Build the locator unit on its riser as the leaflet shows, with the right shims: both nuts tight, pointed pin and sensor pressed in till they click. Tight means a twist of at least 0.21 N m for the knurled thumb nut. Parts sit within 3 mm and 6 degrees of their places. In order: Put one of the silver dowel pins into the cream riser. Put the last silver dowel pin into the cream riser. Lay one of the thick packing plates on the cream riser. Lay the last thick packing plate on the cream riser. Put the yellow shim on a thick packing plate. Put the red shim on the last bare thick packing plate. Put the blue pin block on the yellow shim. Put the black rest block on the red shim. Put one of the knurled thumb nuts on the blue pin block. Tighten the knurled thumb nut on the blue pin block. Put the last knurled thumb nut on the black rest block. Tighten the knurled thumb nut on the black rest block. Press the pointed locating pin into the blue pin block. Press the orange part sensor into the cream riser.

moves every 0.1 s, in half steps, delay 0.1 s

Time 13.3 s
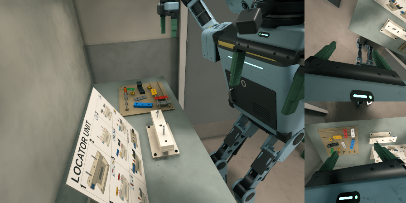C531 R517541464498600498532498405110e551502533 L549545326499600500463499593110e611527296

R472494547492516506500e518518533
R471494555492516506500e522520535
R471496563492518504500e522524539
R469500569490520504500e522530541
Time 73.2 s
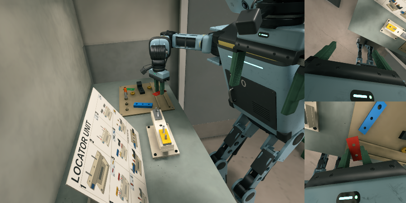C531 R505614461500600500435500576031e522561538 L549545326499600500463500593110e611527296

R493478444500464500500
R495478444500464500500
R495480444500462500500
R495482444500462500500
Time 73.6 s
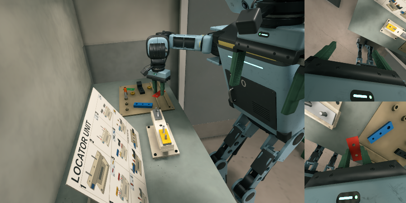C531 R504609449500600500417500555031e515560526 L549545326499600500463500593110e611527296

R495482446500462500500e477486447
R495482446500462500500e479484447
R495484444500464500500
R495486444500464500500
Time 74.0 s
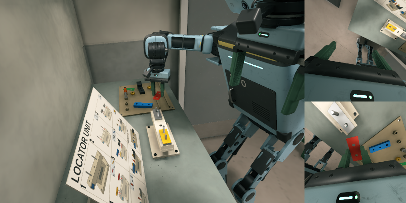C531 R503606437500600500404500530031e510557515 L549545326499600500463500593110e611527296

R493488444500462500500
R493492444500462500500
R494494448498464500500
R496496452498468500500
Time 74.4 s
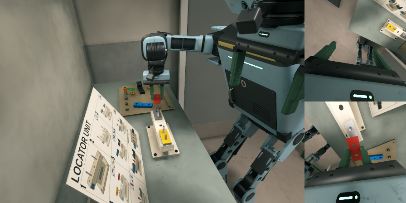C531 R502603425500600500400500502031e506556502 L549545326499600500463499593110e611527296

R496504462500474500500
R497510472500480502500
R499516484
R500516494500496500500
